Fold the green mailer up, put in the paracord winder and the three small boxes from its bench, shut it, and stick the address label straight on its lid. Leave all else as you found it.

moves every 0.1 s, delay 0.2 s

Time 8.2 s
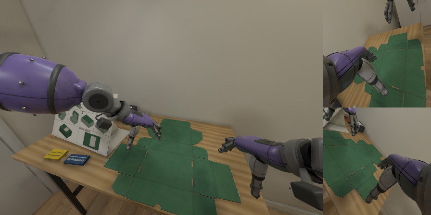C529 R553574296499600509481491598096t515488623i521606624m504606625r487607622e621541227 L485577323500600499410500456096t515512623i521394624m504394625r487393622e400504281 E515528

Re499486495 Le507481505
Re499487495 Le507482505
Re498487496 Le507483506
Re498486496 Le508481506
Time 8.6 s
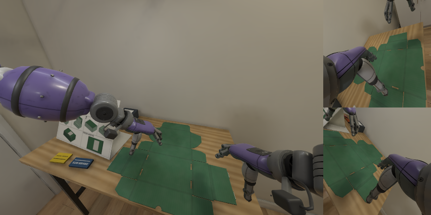C529 R553583298499600509481491598096t515488623i521606624m504606625r487607622e621544227 L485586325500600499410500456096t515512623i521394624m504394625r487393622e403506285 E515528

Re498485496 Le510481506
Re498486496 Le510482506
R500500500499500501500e497486496 Le509484506
Re497484496 Le511482506
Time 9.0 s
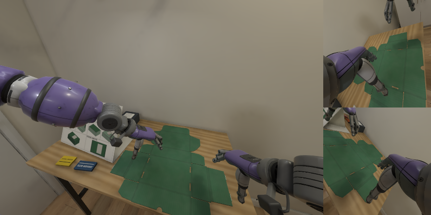C529 R554593300499600509481491598096t515488623i521606624m504606625r487607622e621548228 L486596328500600499410500457096t515512623i521394624m504394625r487393622e408508290 E515528

R500500500500500500500e496484496 Le511483506
Re496484496 Le511486505
R500499500e495482496 L500499500e509487504
Re495484496 Le508490503
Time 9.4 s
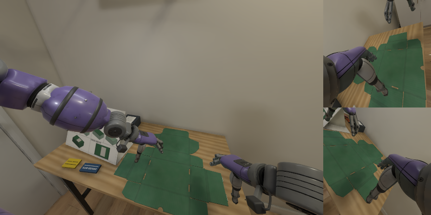C529 R555603304498600508481492598096t515488623i521606624m504606625r487607622e620552230 L487606331500600499410500456096t515512623i521394624m504394625r487393622e413511296 E515528

Re496486497 Le506492501
Re496489497 L500499500e505494500
Re496491497 Le505494499
R500497500 Le505494499
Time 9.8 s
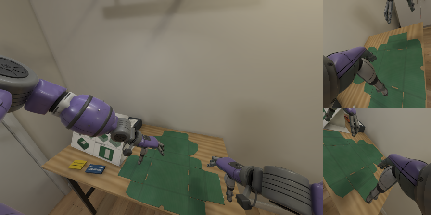C529 R556613309498600508481492598096t515488623i521606624m504606625r487607622e620554233 L488615336500600499410500456096t515512623i521394624m504394625r487393622e418516302 E515528

Re497492498 Le505495500
L499499501e504495499
Re498494499 Le504494499
R500499500 Le503497499
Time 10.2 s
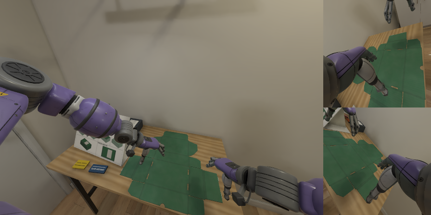C529 R557617312498600508481492598096t515488623i521606624m504606625r487607622e619556236 L489620339500600499410500456096t515512623i521394624m504394625r487393622e421519306 E515528

L500497501501500500500
R500500500 Le500499500
hold
hold
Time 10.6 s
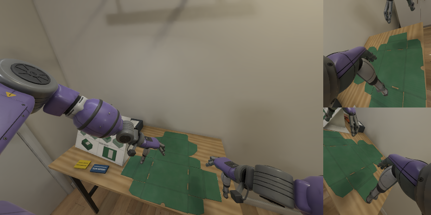C529 R557618313498600508481492598096t515488623i521606624m504606625r487607622e619555237 L489621340500600499410500456096t515512623i521394624m504394625r487393622e423519307 E515528

hold
E498503
E487521
E469549
E453577
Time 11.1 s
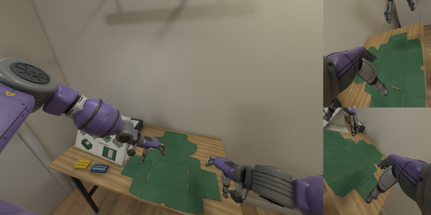C529 R557618314498600508481491598096t515488623i521606624m504606625r487607622e619555237 L489621340500600500410500456096t515512623i521394624m504394625r487393622e423519306 E515529

E446587
E453576
hold
hold
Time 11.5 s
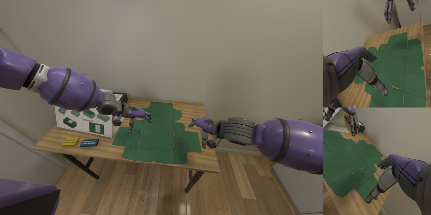C546 R540612325497600508464491593096t515488623i521606624m504606625r487607622e615549261 L468614339500600500420500441096t515512623i521394624m504394625r487393622e410512293 E504545

hold
hold
hold
hold
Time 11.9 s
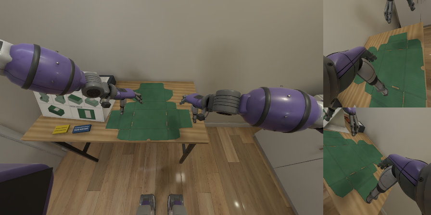C552 R533609329496600508457491590096t515488623i521606624m504606625r487607622e612546271 L460612338500600500424500435096t515512623i521394624m504394625r487393622e405510288 E500552

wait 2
Le491509495
Le483519491
L500500500e480523489
Le482524489
Le484524488
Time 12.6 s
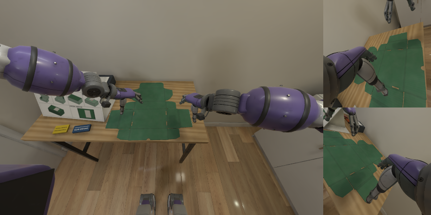C552 R533609329496600508457491590096t515488623i521606624m504606625r487607622e612546271 L460612338500600500424500435096t515512623i521394624m504394625r487393622e402513286 E500552

Le487521489
hold
hold
hold
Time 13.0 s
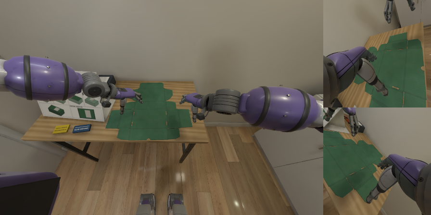C552 R533609330496600508457491590096t515488623i521606624m504606625r487607622e612546271 L460612338500600500424500435096t515512623i521394624m504394625r487393622e395523282 E500552

L500499500
hold
hold
Ri498500500m500487500r500495501
Ri496500500m500461491r500472499
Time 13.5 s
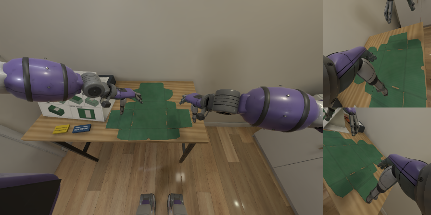C552 R533609329496600508457491590096t515488623i521606624m504606625r487607622e612546271 L460612338500600500424500435096t515512623i521394624m504394625r487393622e395524282 E500552

Ri495500500m501444468r501440477
Rm502455454r502443452
Ri498500500m502479461r506470452
Rr502493470
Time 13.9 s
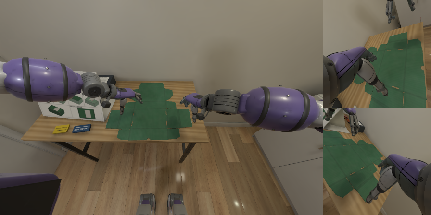C552 R533609329496600508457491590082t515488623i517606624m504564613r484571618e612546271 L460612338500600500424500435096t515512623i521394624m504394625r487393622e395524281 E500552

Rr500499489
Rr500500495
hold
L497500500
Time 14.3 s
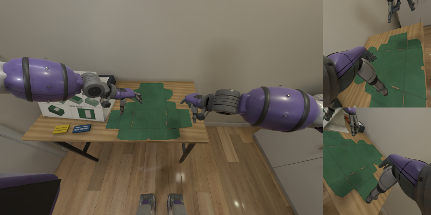C552 R533609329496600508457491590072t515488623i515605624m506544575r490540568e612546271 L460612338500600500424500435096t515512623i521394624m504394625r487393622e395523282 E500552

L491499501501499500500
L483497501503498500500
L476496501504498500500e489494487
L470496500505497500500
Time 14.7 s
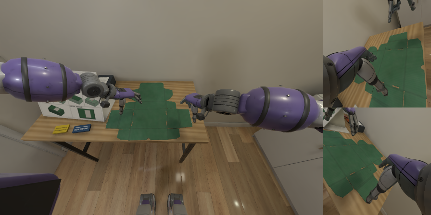C552 R533609329496600508457491590072t515488623i515606624m506543575r490541566e612546271 L458612338500600500425500434096t515512623i521394624m504394625r487393622e394523281 E500552

L464495499506496500500e484491478
L460494496506495499500e483491473
L458493493507495498500e482493469
L458494489508494497500e480497464
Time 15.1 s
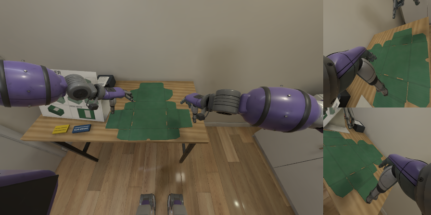C552 R533609329496600508457491590072t515488623i515606624m506543575r490541566e612546271 L447610338500600508428505431096t515512623i521394624m504394625r487393622e388521273 E500552

L459497485509493496500e479502459
L463497483510493495500
L468499481510492493500
R500502499 L473505480508492493500
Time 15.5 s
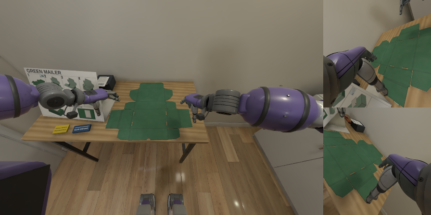C552 R533609329496600508457491590072t515488623i515606624m506543575r490541566e612546271 L430608335503598519434516427096t515512623i521394624m504394625r487393622e380520258 E500552

L478507483507492494500
L482512486505492495500e495528465
L485518490501492497500e499534470
Re502504501 L488522495498493500500e502539477
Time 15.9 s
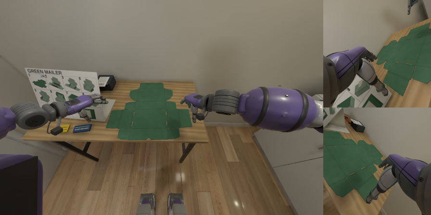C552 R533610330496600508457491590072t515488623i515606624m506543575r490541566e612547271 L418609328509594532445532423096t515512623i521394624m504394625r487393622e375528240 E500552

L494525499495495501500e505542484
L502526503494497500500
L511531504491500500500
L518528507491502500500
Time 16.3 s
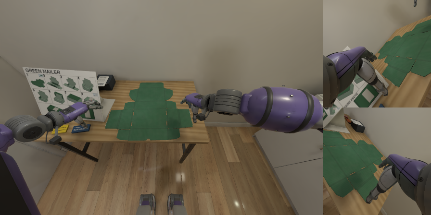C552 R533608329496600508457491590072t515488623i515606624m506543575r490541566e612546271 L413616324508594532454532417096t515512623i521394624m504394625r487393622e375541229 E500552

L528523510492505499500
L536519512492507499500e518535522
L541514514493509500500
L544509515494511501500e520525531
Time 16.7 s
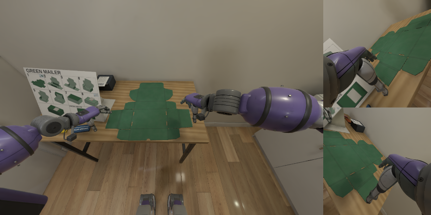C552 R533609329496600508457491590072t515488623i515606624m506543575r490541566e612546271 L421628326509598520451522415096t515512623i521394624m504394625r487393622e381560232 E500552

L547506515494513501500
L546500515495514502500e520516535
L545497514496514502500
L540494512497513503500e519507532
